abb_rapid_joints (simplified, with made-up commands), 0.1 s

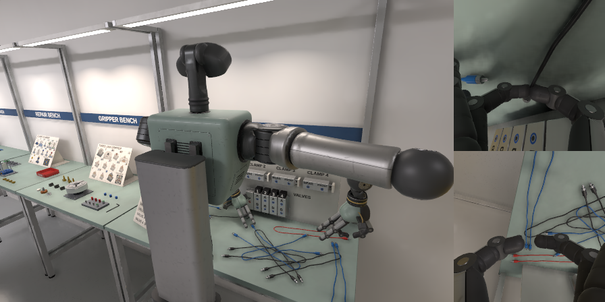R joints 86 114 -101 136 -73 -10 0, 244 -469 218, 8 3 -100, -35 94 0, 11, tips 0 -15 129, 23 102 130, 0 13 130, -23 102 130. L joints 63 31 -104 87 -37 -12 -9, 498 45 13, 11 -39 -91, 83 54 -13, 0, tips 0 9 128, 23 -89 140, 0 -6 130, -23 -86 142. Torso joints 922. Base. Camera -594 -458 793, 83 47 -31, 48 -88 -5
T_ROB_R: MoveAbsJ [85.7,114.1,-101.0,136.1,-73.2,-9.8,-0.2], v10, fine, tool0;
T_ROB_R: g_MoveTo 10.8;
T_ROB_R: Set_thumb [0.0,-15.0,128.6];
T_ROB_R: Set_index [23.0,102.0,129.8];
T_ROB_R: Set_middle [0.0,13.5,130.4];
T_ROB_R: Set_ring [-23.0,102.1,129.7];
T_ROB_L: MoveAbsJ [62.6,30.6,-104.3,86.9,-36.6,-12.0,-9.0], v10, fine, tool0;
T_ROB_L: g_MoveTo 0.0;
T_ROB_L: Set_thumb [0.0,9.0,127.6];
T_ROB_L: Set_index [23.0,-88.9,140.0];
T_ROB_L: Set_middle [0.0,-5.7,129.6];
T_ROB_L: Set_ring [-23.0,-86.4,141.7];
Set_torso [922.4];
Set_base [0.0,0.0,0.0];

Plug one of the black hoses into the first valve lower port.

T_ROB_R: MoveAbsJ [85.7,114.2,-101.0,136.2,-73.2,-9.8,-0.2], v10, fine, tool0;
T_ROB_R: g_MoveTo 11.4;
T_ROB_R: Set_thumb [0.0,-14.7,128.5];
T_ROB_R: Set_index [23.0,103.5,129.2];
T_ROB_R: Set_middle [0.0,13.2,129.9];
T_ROB_R: Set_ring [-23.0,103.5,129.1];
T_ROB_L: MoveAbsJ [62.9,33.9,-103.3,93.9,-37.9,-17.3,-4.2], v300, fine, tool0;
T_ROB_L: Set_thumb [0.0,3.0,124.6];
T_ROB_L: Set_index [23.0,-84.9,142.0];
T_ROB_L: Set_middle [0.0,4.3,123.6];
T_ROB_L: Set_ring [-23.0,-89.1,139.9];
Set_base [0.1,0.1,0.0];
